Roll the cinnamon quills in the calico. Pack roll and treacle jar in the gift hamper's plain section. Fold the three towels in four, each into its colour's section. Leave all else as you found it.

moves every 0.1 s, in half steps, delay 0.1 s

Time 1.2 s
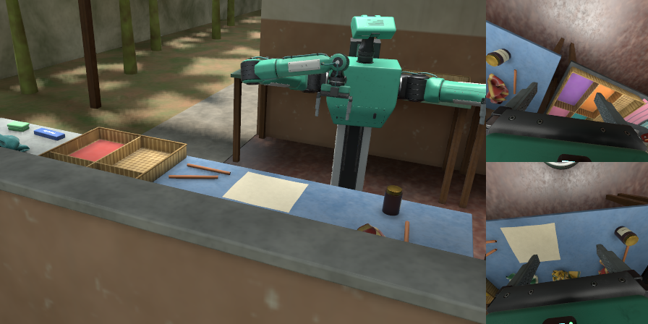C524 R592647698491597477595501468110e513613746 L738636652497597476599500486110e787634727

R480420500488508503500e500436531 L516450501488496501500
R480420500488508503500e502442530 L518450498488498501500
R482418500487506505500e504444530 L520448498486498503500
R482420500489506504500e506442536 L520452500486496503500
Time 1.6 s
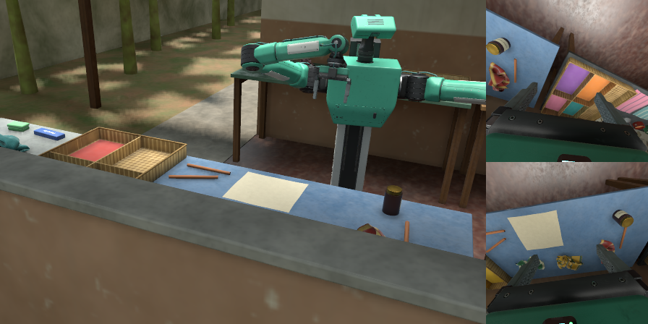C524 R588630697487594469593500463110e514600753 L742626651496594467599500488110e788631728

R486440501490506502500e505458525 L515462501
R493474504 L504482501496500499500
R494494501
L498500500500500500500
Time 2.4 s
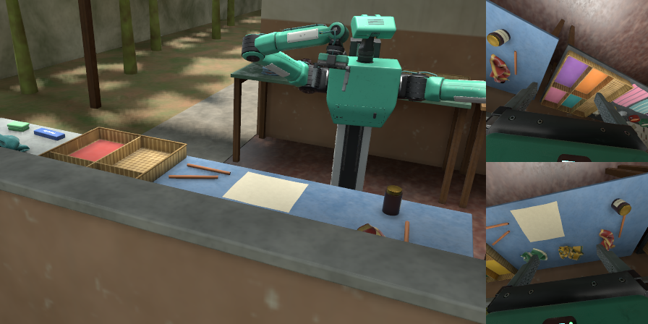C524 R586622697485593465592500460110e514595756 L744621651496593463599500489110e788630728

R497498505 L495494507
hold
hold
hold
R466498513502506500500 L518494496500492500500
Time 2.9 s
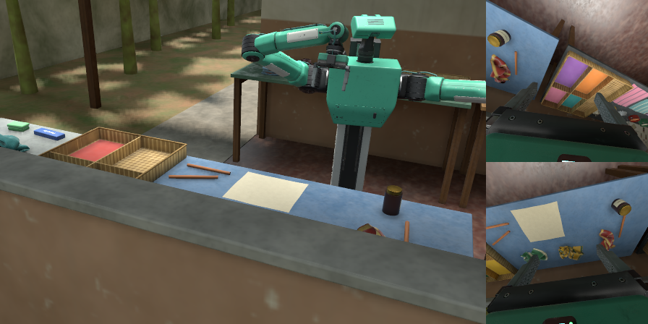C524 R586622697485593465592500461110e514595757 L744621651496593463599500489110e788630728

R432494525502512500500e462504549 L536492488498484500500
R416492528500514498500e457498567 L542490487498482498500
R416492526500516498500e462508559 L542490487498482498500
R419494522502516500500e465520548 L542492485498482498500
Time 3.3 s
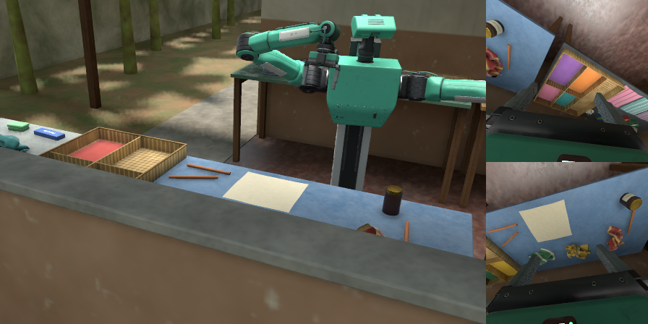C524 R572621702483593467588499453110e505596769 L752620648500593462600500500110e789629729

R420494519502514500500e469522544 L543492482500482498500
R419492522502514500500e470516550 L544490484500482498500
R420490526502516500500e475506556 L543490489498482498500
R420490528502516500500e476510552 L543490491498482500500
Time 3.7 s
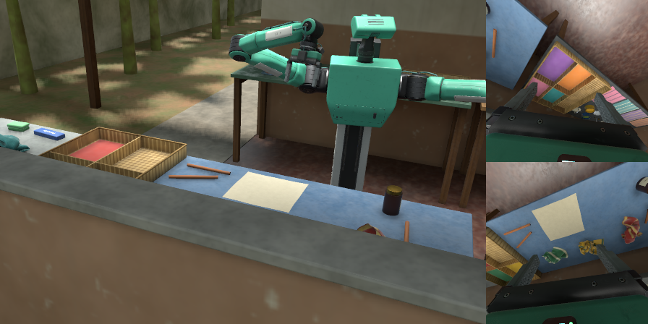C524 R555620706481594471582499443110e498599781 L761618644506592462599499513110e788629729

R420490526502516500500e477520546 L546492488498482500500
R421490521502514500500e480524539 L544492486498482498500
R421490521502514500500e481522537 L544494484498482498500
R419492524500516500500e483514543 L544492484498482498500
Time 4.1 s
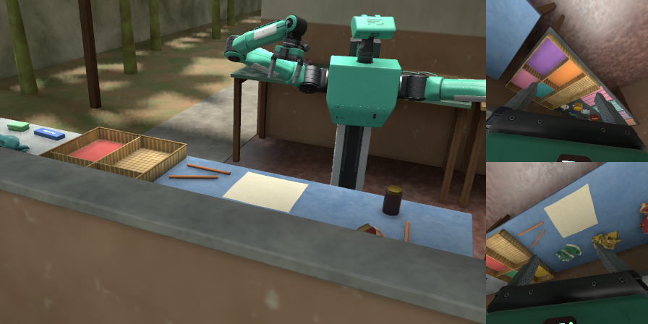C524 R537618711478594474575499434110e494604791 L771617641511592462596500527110e788628728

R418496526500516500500e485514546 L544492484498482498500
R418496526502516500500e488520537 L542492487498484498500
R417494524502514500500e488524529 L544494484498484498500
R419492522502514500500e489522527 L543494482498482498500
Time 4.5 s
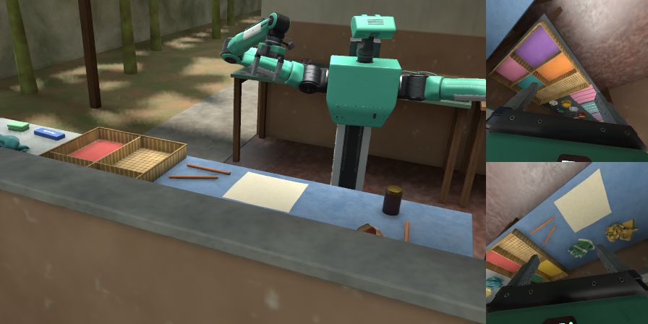C524 R519617716476595478567500426110e490608800 L781616637516591463592500539110e786626726

R419492524500516500500e491520524 L546492484498482498500
R419492524500516500500e493516524 L544490486498482498500
R419492524502514500500e495506526 L543490489498482500500
R420492526502514500500e498500527 L543492489500482500500
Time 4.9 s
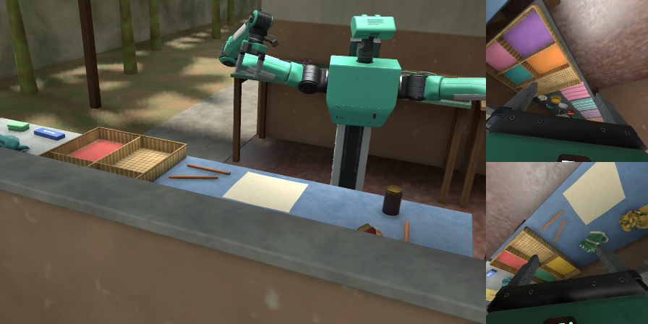C524 R502615721475595481558499419110e489612806 L791614633521591464586500551110e784623724

R425492524500514500500e499498525 L541490489500484498500
R454496516500510500500e501498514 L523492493498490498500
R485498507
L502500502
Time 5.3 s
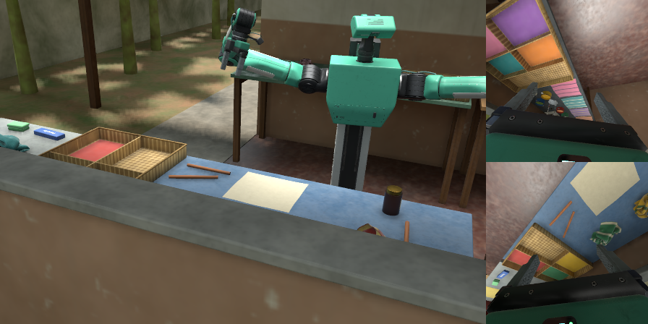C524 R489615724474595484551500414110e489612810 L797613631525591466581500559110e782621722

hold
hold
hold
hold
R502498500 L500498500
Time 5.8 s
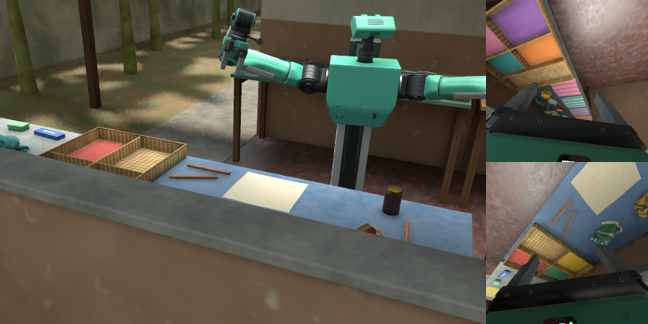C524 R489614724474595484551500414110e489612810 L797613631525591466581500559110e782621722

hold
hold
hold
hold
B504494497
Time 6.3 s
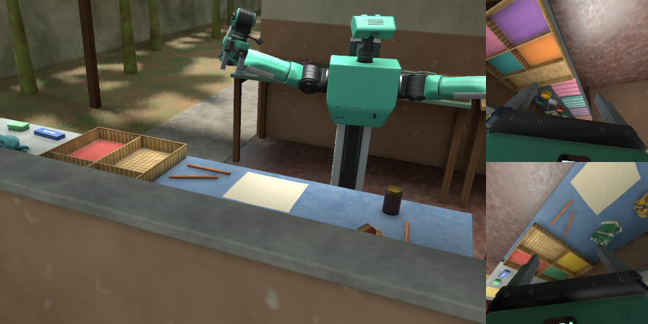C524 R489614724474595484551500414110e489612810 L797613630525591466581500559110e782621722

B510484491
R492504500 B516473485
B522464479
B527456475
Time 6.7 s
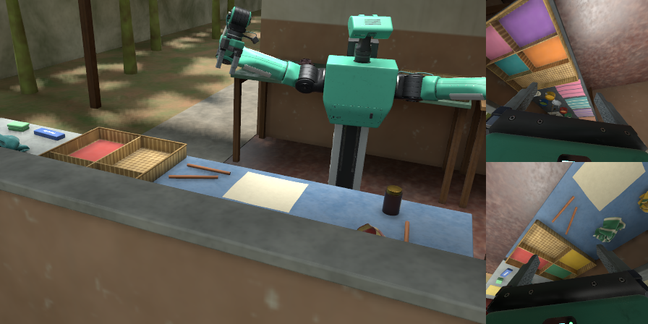C524 R478614726473595485548500413110e477612812 L783614622523591465583500556110e765621712

B530450472
B531446470
B531446470
B530449471
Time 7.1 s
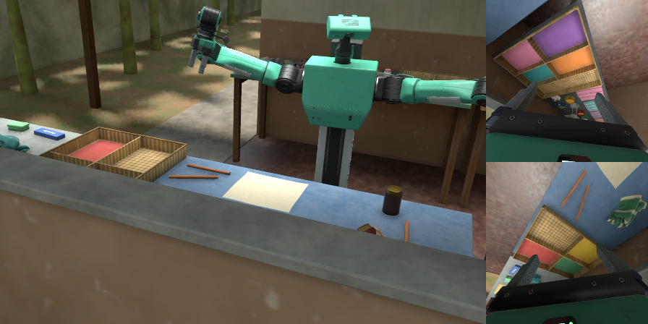C524 R445614733472595488541500409110e452612820 L740614603521591463587500549110e731621694

B528454473
B524460477
B519468482
B513479488
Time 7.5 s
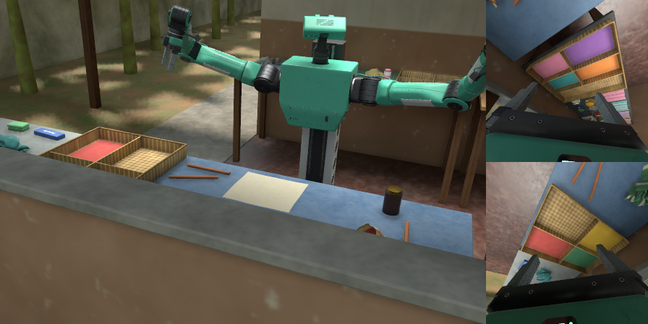C524 R418615742472595490534500406110e433612827 L702613590518591462591500542110e703621682

B506491494
hold
hold
hold
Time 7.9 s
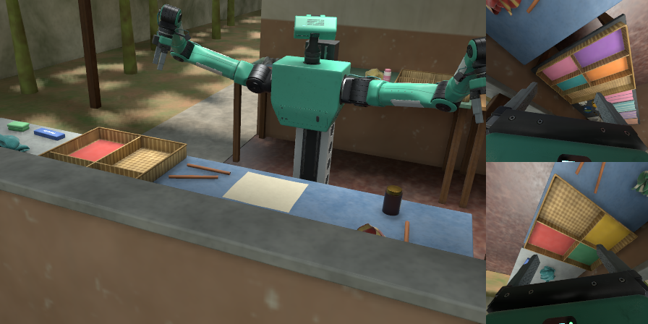C524 R413614744471595490532500405110e431612828 L695613587517591461591500541110e699621681

hold
hold
hold
hold
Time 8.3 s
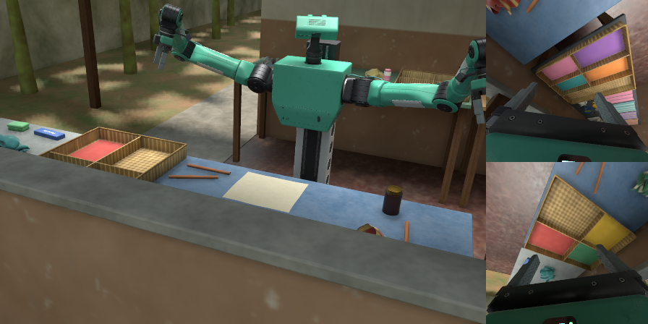C524 R413615744471595490532500405110e431612828 L694613587517591461591500541110e699621680

R516516497502484500496 L491518506502506500496
R525538491504468499492 L479536507506510501492
R528546488506464501500 L475542505506512501500
R530542487506464501497 L472542504506512501497
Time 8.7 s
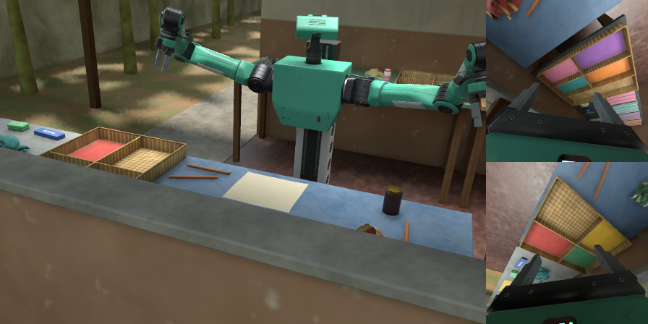C524 R417620742473596488546502411102e430615829 L692619588515592463593499536102e701625681

R530540489506464499500 L474542504506512501500
R529540492506464499496 L474542504508512500496
R529544492506462499500 L475542505508512500500
R529544492506464499496 L475540505506512501496
